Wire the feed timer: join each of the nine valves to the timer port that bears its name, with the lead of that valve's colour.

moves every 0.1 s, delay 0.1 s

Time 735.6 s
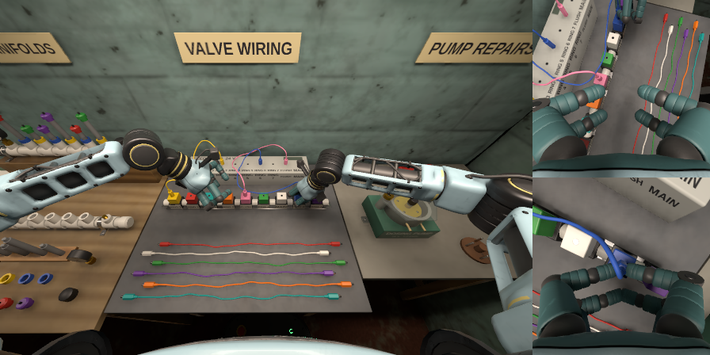C549 R531630336488596525589499547005t519489607i519511607m481505606r481496606e601561283 L471599321557581516526500404035t519526610i519475610m481474610r481526610e381556264 E500549

hold
R501507499
R501509499
R501511499
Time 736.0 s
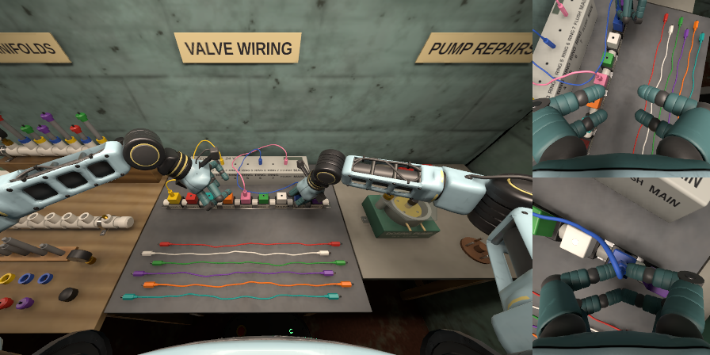C549 R531631336488596525589499547005t519489607i519511607m481505606r481496606e601561283 L471599321557581516526500404035t519526610i519475610m481474610r481526610e381556264 E500549

R500510499
Rt500515488i500478475
hold
R501507500
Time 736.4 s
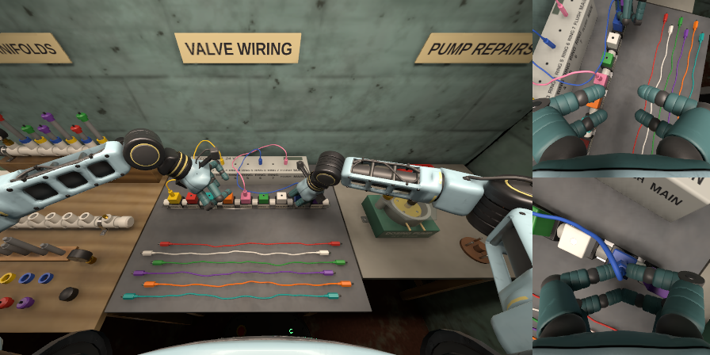C549 R531631337487596526589499547005t519490606i519511606m481505606r481496606e601562283 L471599321557581516526500404035t519526610i519475610m481474610r481526610e381556264 E500549

R501504500t500515487i500478478
R501501500
R501498500
hold
R501498500
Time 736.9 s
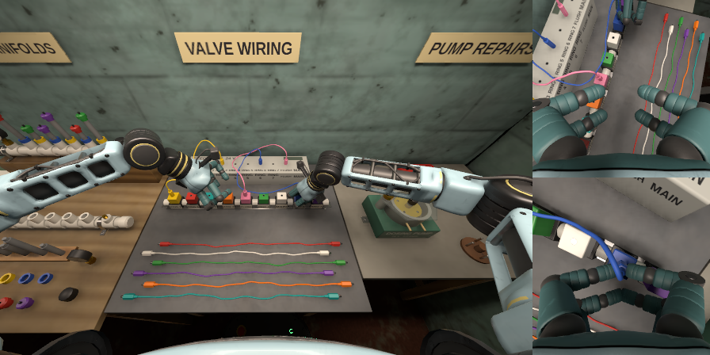C549 R531631336488596525588499547005t519490606i519511606m481505606r481496606e601561282 L471599321557581516526500404035t519526610i519475610m481474610r481526610e381556264 E500549

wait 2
R500502499
R500505499
R501509499
R501512499
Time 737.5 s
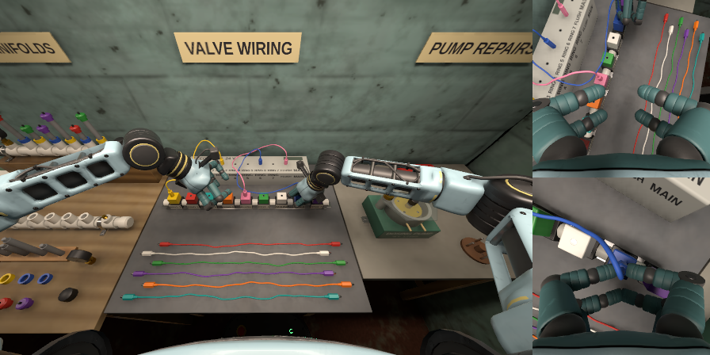C549 R531631336488596525588499547005t519490606i519511606m481505606r481496606e601562282 L471599321557581516526500404035t519526610i519475610m481474610r481526610e381556264 E500549

R501513499
R501513500
hold
hold
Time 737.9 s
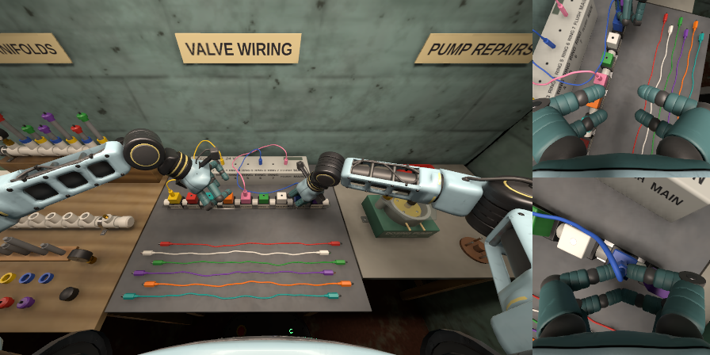C549 R531632337487596526588499547005t519490605i519511605m481505606r481496606e601562283 L471599321557581516526500404035t519526610i519475610m481474610r481526610e381557265 E500549

R501508500
R501503499
R501500499
R501497499e499495502
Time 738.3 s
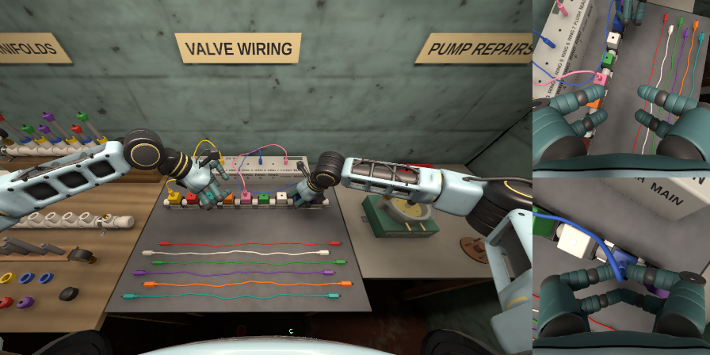C549 R531631336487596525588499547005t519490605i519511605m481505606r481496606e602562283 L471599321557581516526500404035t519526610i519475610m481474610r481526610e381556264 E500549

R501497500
hold
hold
hold
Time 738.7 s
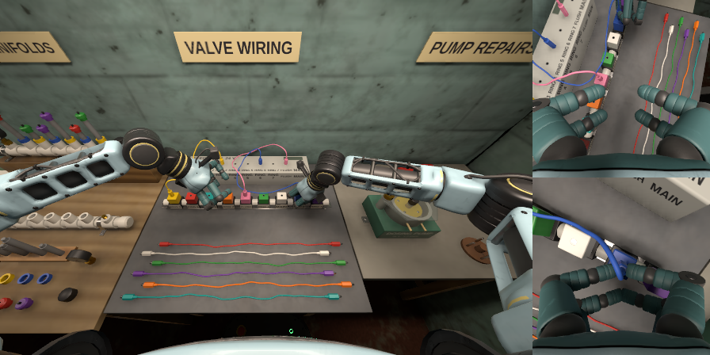C549 R531631336488596525588499547006t519489606i519511606m481505606r481496606e601561282 L471599321557581516526500404035t519526610i519475610m481474610r481526610e381556263 E500549

hold
Rt500509494i500487490m500488490r500512490
Rt500500499i500500499m500500499r500499500
Rt500498500i500502500m500502500r500498500
Rt500496499i500504499m500504499r500496499
Rt500493500i500507500m500510500r500489500
Rt500492501i500509501m500510501r500489501
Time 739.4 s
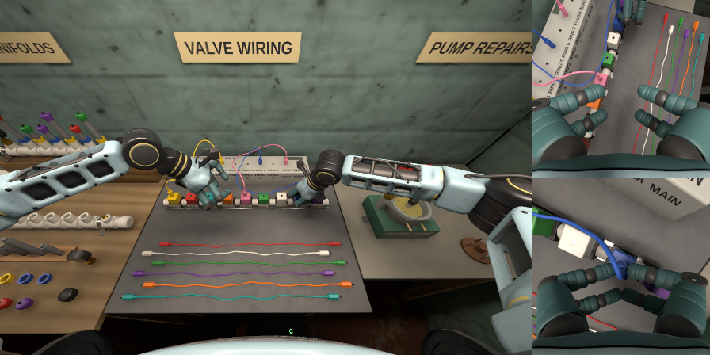C549 R531630336488596525588499547013t519486606i519514606m481508607r481492607e601561282 L471599321557581516526500404035t519526610i519475610m481474610r481526610e381556263 E500549

Rt500495502i500504502m500509502
R500499498t500499502i500501502r500495502
Rt500501501m500503501
Ri500499501r500498501
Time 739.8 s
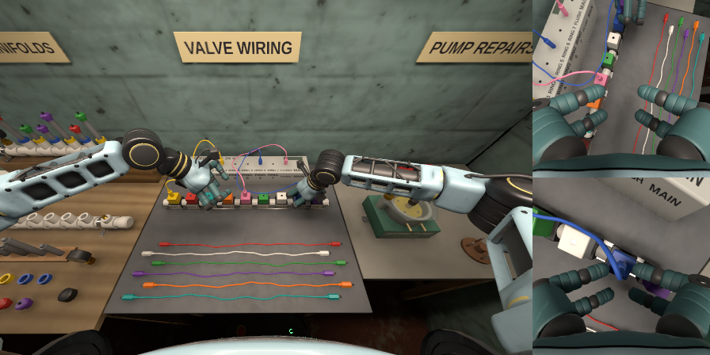C549 R531630336488596524588499547024t519480609i519520608m481518608r481482608e601561282 L471599321557581516526500404035t519526610i519475610m481474610r481526610e381556263 E500549

Rt500501500
hold
R500499499
R501497499
R501493497
R502487495
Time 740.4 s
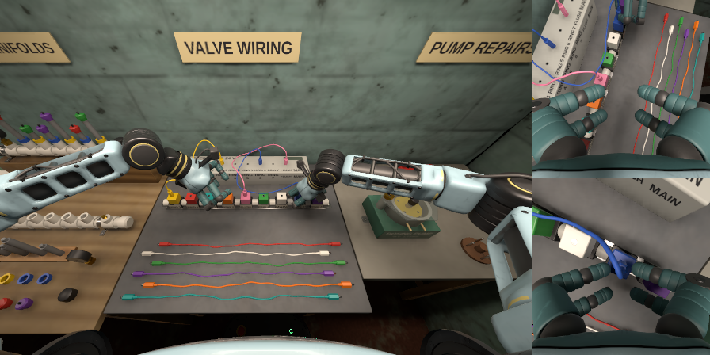C549 R531630336488596524588499547022t519481609i519519609m481519609r481481609e601560282 L471599321557581516526500404035t519526610i519475610m481474610r481526610e381556263 E500549

R504480491
R507472487
R509463482
R510455479
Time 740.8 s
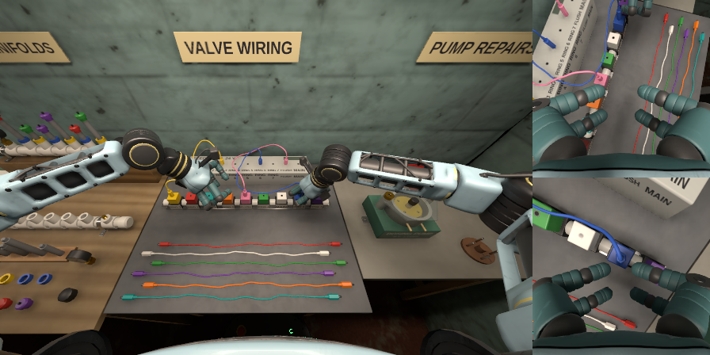C549 R533622332488596525589499546022t519481609i519519609m481519609r481481609e605557280 L471599321557581515526500404035t519526610i519475610m481474610r481526610e381556263 E500549

R510449478e515478487
R510443479 Le501496502
R509443481500499500500
R508448484500497500500
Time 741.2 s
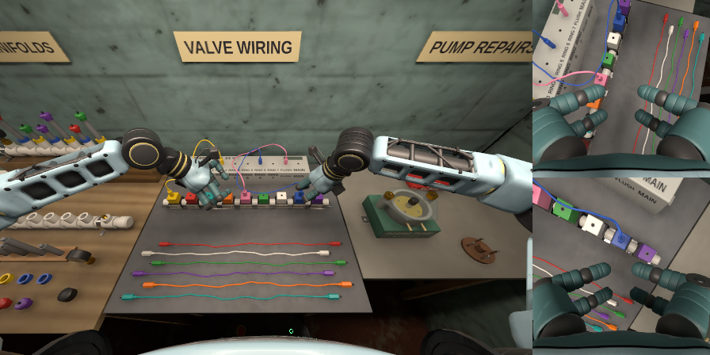C549 R536604326487596525588499547022t519481609i519519609m481519609r481481609e610550275 L471599321557581515526500404035t519526610i519475610m481474610r481526610e381555263 E500549

R507460488501493502500
R506474492503488503500
R505488497505484505500
R505498500506480506500
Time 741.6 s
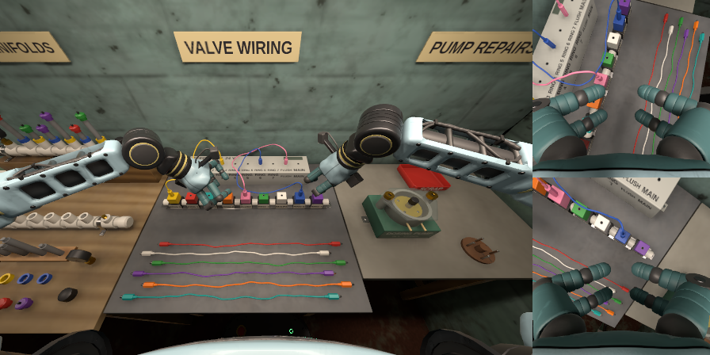C549 R538594323482595526583500556022t519481609i519519609m481519609r481481609e614548270 L471599321557581516526500404035t519526610i519475610m481474610r481526610e381555263 E500549

R504504502507478507500
R504507502507477507500
R504508503507478507500
R504508503507479507500
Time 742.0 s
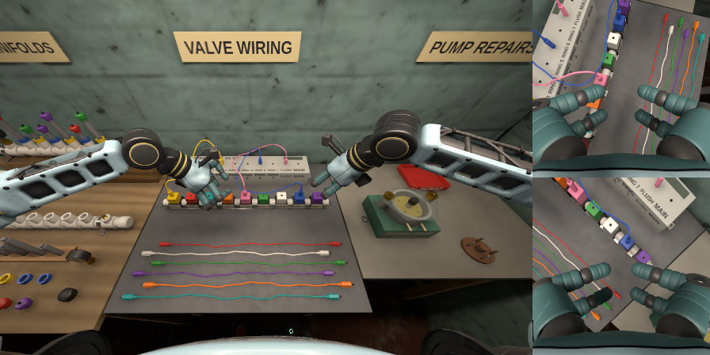C549 R539596324468591527566501575022t519481609i519519609m481519609r481481609e618550264 L471599321557581516526500404035t519526610i519475610m481474610r481526610e380555263 E500549

R503507502506482506500
R502505502505485505500
R501504501503490504500
R501502500502494502500
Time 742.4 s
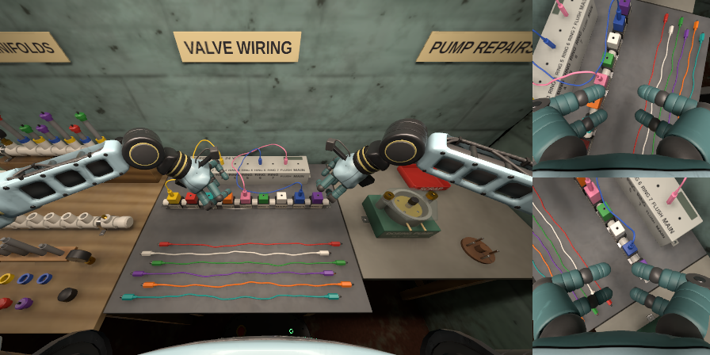C549 R539598325458587525552500585022t519481609i519519609m481519609r481481609e620552260 L471599321557581516526500404035t519526610i519475610m481474610r481526610e380555263 E500549

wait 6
R500500499
hold
hold
B500504500
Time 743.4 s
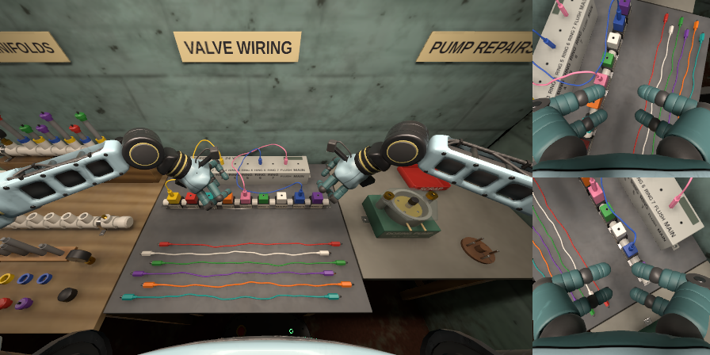C549 R540598325457587525550500587022t519481609i519519609m481519609r481481609e620552260 L471599321557581516526500404035t519526610i519475610m481474610r481526610e380555263 E500549

B501516500
B501531500
B501544499
B502550500
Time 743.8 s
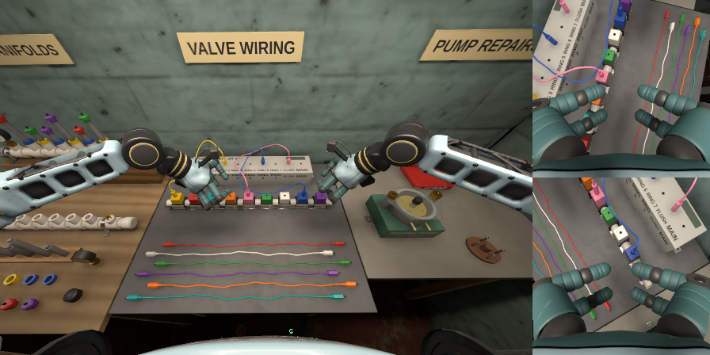C549 R538599325456586525550500587022t519481609i519519609m481519609r481481609e614552260 L469599321556581516526500404035t519526610i519475610m481474610r481526610e375555263 E500549

B502549500
B502541500
R505501499 B501527499
B500511500
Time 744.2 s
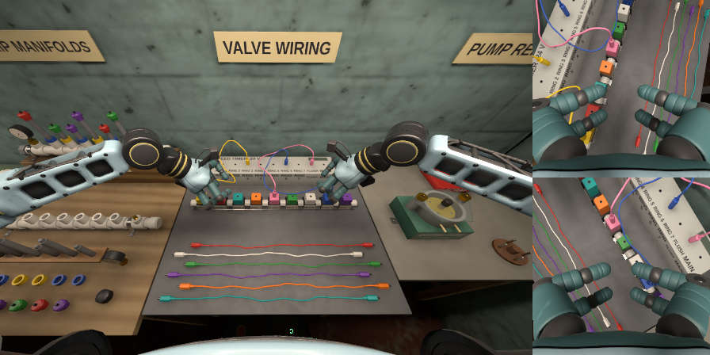C549 R540598325457587525550500587022t519481609i519519609m481519609r481481609e621552260 L471599321557581516526500404035t519526610i519475610m481474610r481526610e382555264 E500549

hold
hold
hold
hold
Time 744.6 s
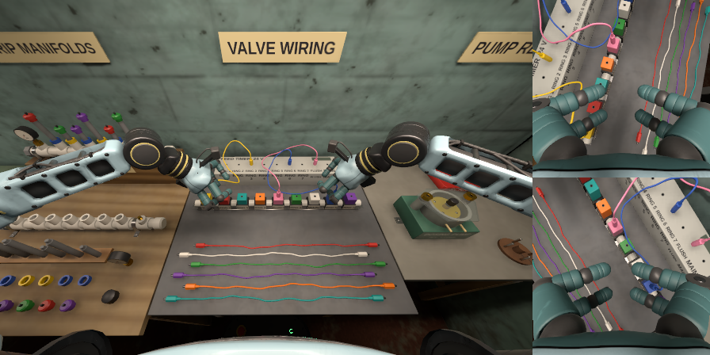C549 R539599325457587525550500587022t519481609i519519609m481519609r481481609e619552260 L470599321556581516526500404035t519526610i519475610m481474610r481526610e379555264 E500549

hold
hold
hold
hold
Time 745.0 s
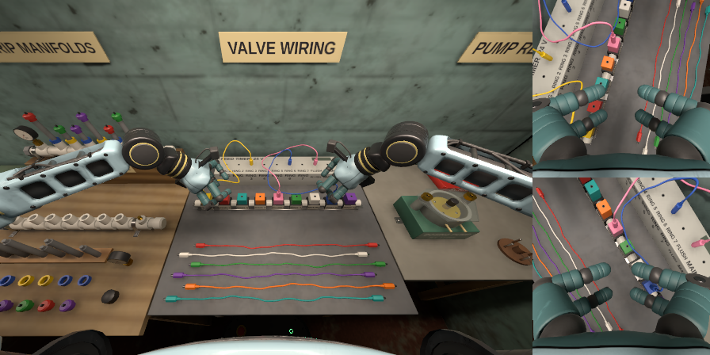C549 R539598325457587525550500587022t519481609i519519609m481519609r481481609e620552260 L471599321557581516526500404035t519526610i519475610m481474610r481526610e381555263 E500549

R505502497500499498500t500501500i500498499m500498499r500503499
R509506494499497495500t500506497i500491495m500491495r500509495
R517511490498494490500t500502499i500496498m500496498r500504498
R524516486497492486500t500507496i500490494m500490494r500510494
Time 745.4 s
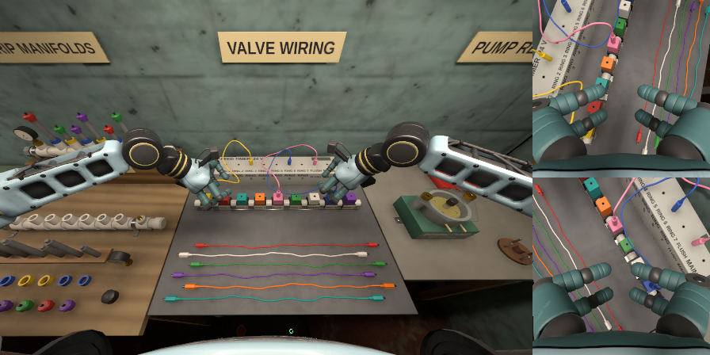C549 R541600324459588524548499587015t519484607i519515607m481515607r481485607e620552259 L471599321557581516526500404035t519526610i519475610m481474610r481526610e380555263 E500549

R531520483496490483500t500499502i500502503m500503503r500497503
R535522481496489481500r500497503
R536524480495489480500
R537525480495489479500i500503502
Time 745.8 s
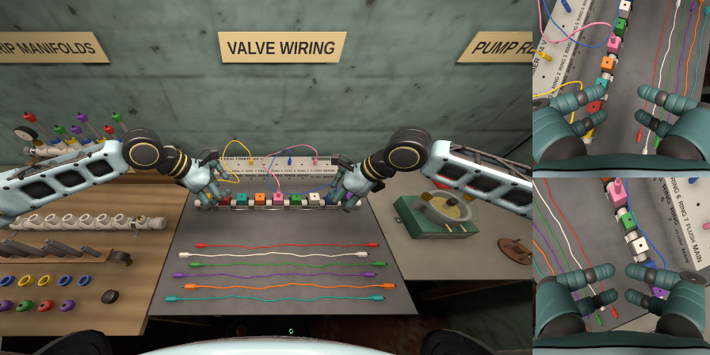C549 R551606319474595517538494592014t519484608i519514608m481514608r481486608e621553257 L471599321557581516526500404035t519526610i519475610m481474610r481526610e380555263 E500549

R537525480495488479500
R538525479495488479500
R538525479495488479500
R538525479495488479500
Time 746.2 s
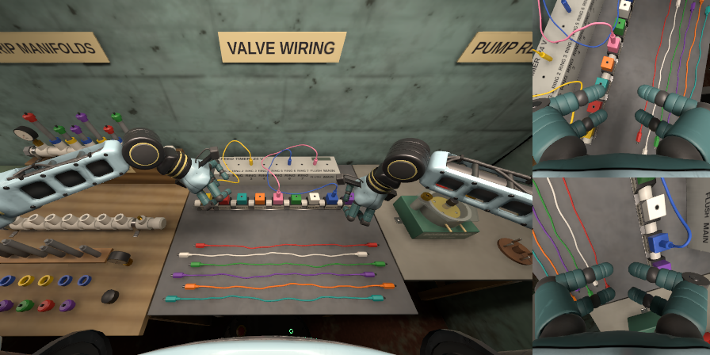C549 R564615313494599510524492597016t519484609i519516609m481516609r481484609e622554254 L471599321557581516526500404035t519526610i519475610m481474610r481526610e380555263 E500549

R537526479495488479500
R535527480495488479500
R534529481496488479500
R532530482496488479500
